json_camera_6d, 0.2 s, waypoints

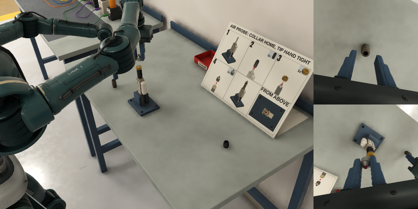R -66 -179 1202, 7 78 62, -97 -10 23, 18. L -199 -133 1445, 7 78 62, -65 -44 62, 37. Base. Camera 850, -7 -78 -62
{"right": {"position": [-0.066, -0.179, 1.202], "rotation": [-0.243, 0.619, -0.747, -0.968, -0.099, 0.232], "gripper": 0.018}, "left": {"position": [-0.199, -0.133, 1.445], "rotation": [-0.753, 0.449, -0.482, -0.655, -0.436, 0.617], "gripper": 0.037}, "base": [0.000, 0.000, 0.000]}

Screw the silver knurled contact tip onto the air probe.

{"right": {"position": [-0.071, -0.180, 1.213], "rotation": [-0.242, 0.622, -0.745, -0.968, -0.098, 0.232], "gripper": 0.000}, "left": {"position": [-0.199, -0.134, 1.445], "rotation": [-0.752, 0.451, -0.480, -0.655, -0.435, 0.617], "gripper": 0.037}, "base": [0.000, 0.000, 0.000]}
